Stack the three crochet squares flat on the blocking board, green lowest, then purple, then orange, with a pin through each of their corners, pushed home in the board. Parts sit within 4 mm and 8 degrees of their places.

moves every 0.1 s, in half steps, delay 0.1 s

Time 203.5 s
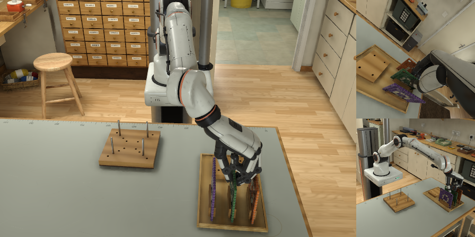C534 R537663420499599487600499491002t521554676i534577678m509577677r486558584l470558576e497586528

R499486502r499501497l500501498
R499478502
R497470501r500502499l500501499
R497464501
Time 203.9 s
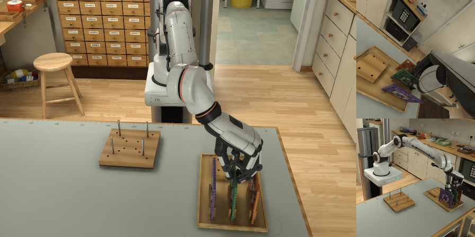C534 R537660420499599487600499491002t521554676i534577678m509577677r486559580l469559573e497585529

R497460501
R497454501500498500500r499502499
R500450509
R501448519497498501500
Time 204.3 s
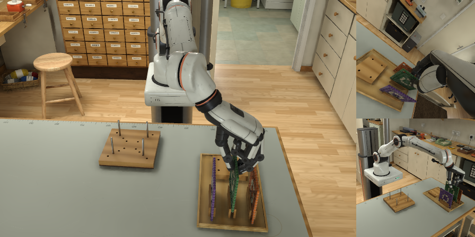C534 R536651419500599487600499492002t521554676i534577678m509577678r485561580l469559573e497585529

R506434531
R509416539496498500500
R505408546
R498410549500500500500
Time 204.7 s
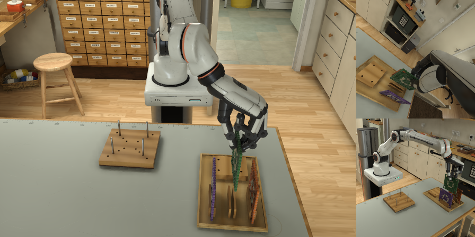C534 R538636426500599484600499493002t521554676i534577678m509577678r485561580l469559573e497577535

R492428553509504500500
R486452556516508500500
R472480544522516501500
R458496532525522500500
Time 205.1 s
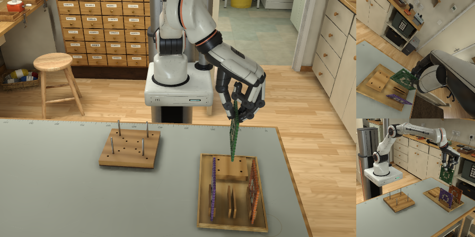C534 R536622437499600490599500488002t521554676i534577678m509577678r485561580l469559573e496569544

R450504521526524498500
R449502518526526498500
R449500514524528497500
R449498511523528499500
